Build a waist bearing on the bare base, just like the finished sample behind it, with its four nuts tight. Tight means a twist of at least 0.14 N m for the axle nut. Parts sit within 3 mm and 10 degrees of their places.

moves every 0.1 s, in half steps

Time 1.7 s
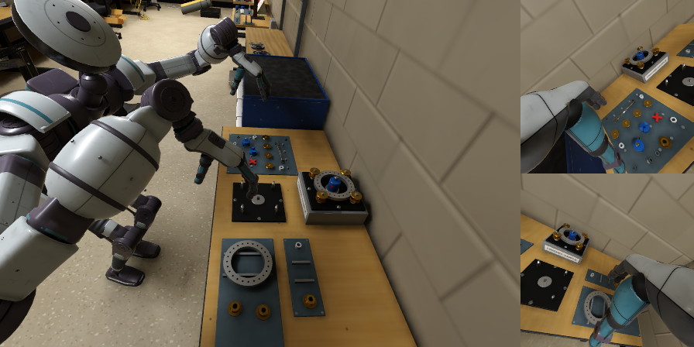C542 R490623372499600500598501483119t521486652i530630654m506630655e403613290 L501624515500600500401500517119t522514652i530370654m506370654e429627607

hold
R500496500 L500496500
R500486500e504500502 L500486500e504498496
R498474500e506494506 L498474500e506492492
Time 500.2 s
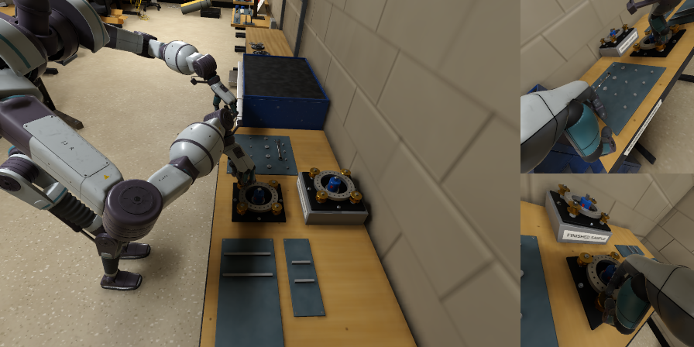C542 R499680433500600500568500427000t520543634i528570637m509556578e439623347 L473666533500600500407500537009t524463633i527421635m508446593e359613614

Rt505516492i503485491
R502504498t499500500i500499500
Rt499499500i498501500
hold
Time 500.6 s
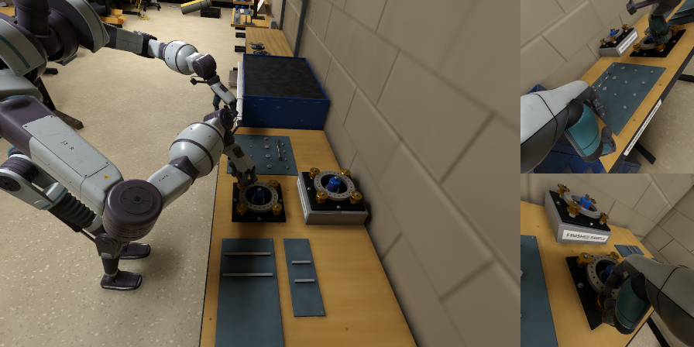C542 R499680433500600499568500427000t520542634i530570637m509556578e440623347 L473666533500600500407500537009t524463633i527421635m508446593e359613614

Rt500499500i498503500
Rt500499500
Rt500495500i499506500m500500501
Rt503492500i499508499m500499506
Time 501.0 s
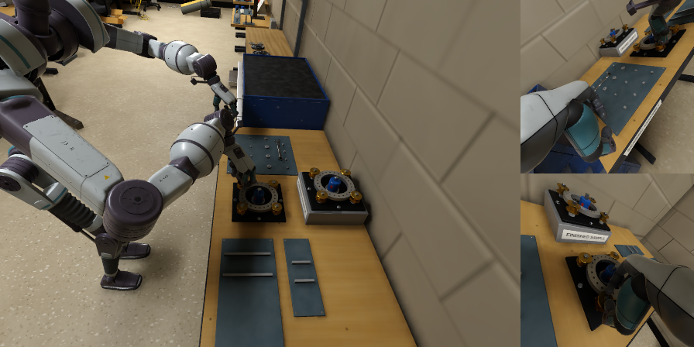C542 R499680433500600499568500427004t520540634i527573637m509556578e440623347 L473666533500600500407500537009t524463633i527421635m508446593e359613614

Rt504491499i499508499m500500507
Rt503497499i499505499m500500507
Rm500500507
Rt501502500m500499506
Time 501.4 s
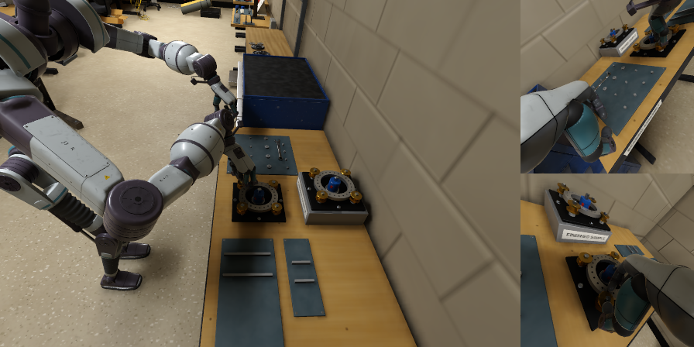C542 R500680433500600499568500427014t523534633i526581636m509555587e440623347 L474666533500600500407500537009t524463633i527421635m508446593e359613614

R500500500500496500500m500499506
R500498500500488500500
R500494500500470500500
R500490498500450500500
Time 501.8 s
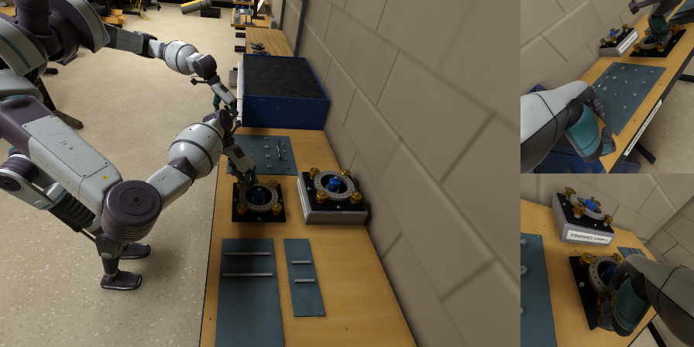C542 R500680433500600499575500434013t524535633i526581636m509554593e439622345 L474666533500600500407500537009t524463633i527421635m508446593e359613614

R491478483500440500500e477454422
R477460457500438500500e460440395
R460446430502444500500e435432374
R447444407502450502500e414432365
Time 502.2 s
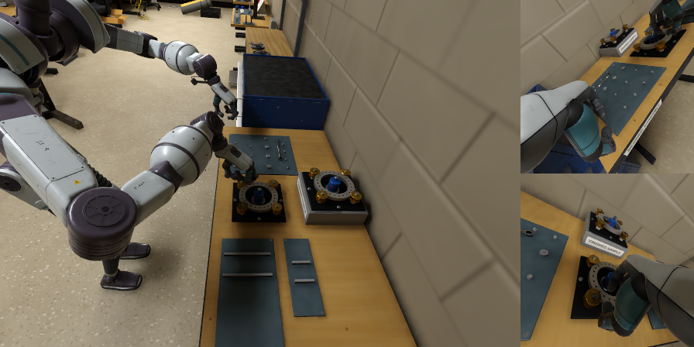C542 R496673426500600498595499470013t524535633i526581636m509554593e432611326 L474666533500600500407500537009t524463633i527421635m508446593e359613614

R440448396502456502500e398428366
R438454392502458502500e382426369
R438454392502458502500e369422380
R436458392502458502500e358420391
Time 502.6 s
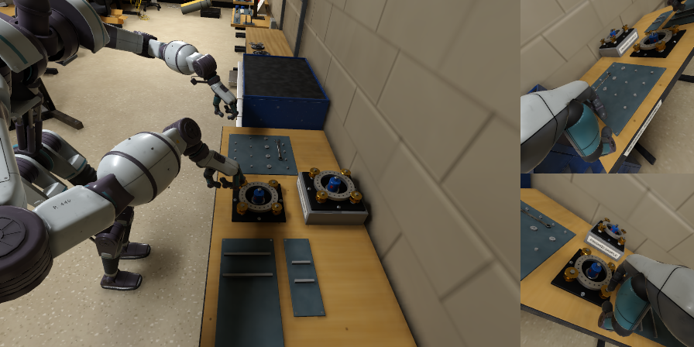C542 R484663405500600498600500500013t524535633i526581636m509554593e409596300 L474666533500600500407500537009t524463633i527421635m508446593e359613614

R440464396502460502500
R446470405502462502500
R456480423502470502500
R471494446502480502500
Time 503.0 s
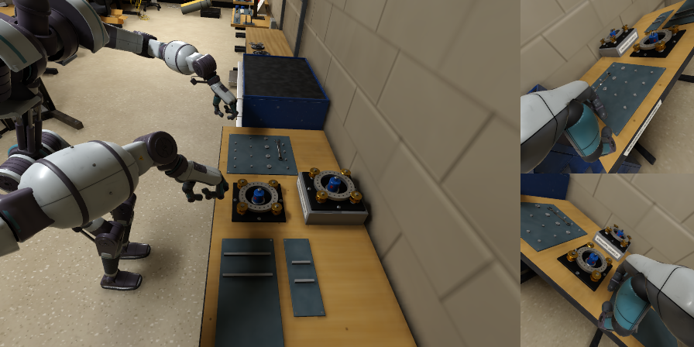C542 R473656386500600498596500526013t524535633i526581636m509554593e383583285 L473666533500600500407500537009t524463633i527421635m508446593e359613614

R484502471502488502500
R495502488
hold
hold
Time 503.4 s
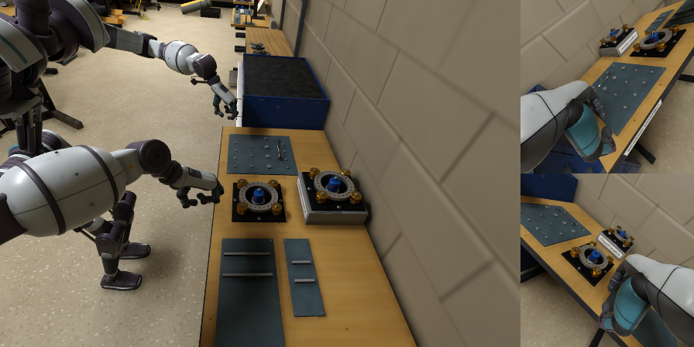C542 R471656382500600499595500532013t524535633i526581636m509554593e378580283 L474666533500600500407500537009t524463633i527421635m508446593e359613614

hold
hold
hold
hold
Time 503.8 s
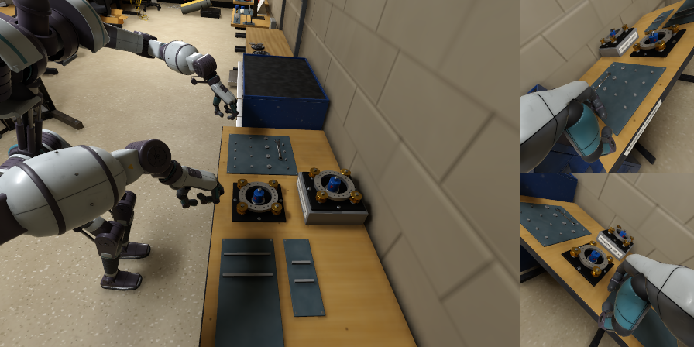C542 R471656382500600499595501531013t524535633i526581636m509554593e378580283 L474666533500600500407500537009t524463633i527421635m508446593e359613614

hold
hold
hold
hold
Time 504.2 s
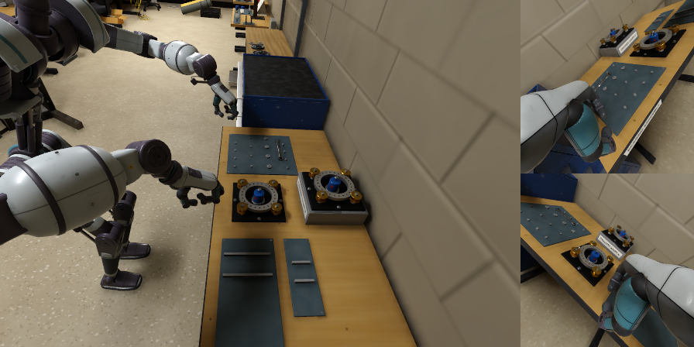C542 R471656382500600499595501531013t524535633i526581636m509554593e378580283 L474666533500600500407500537009t524463633i527421635m508446593e359613614

done
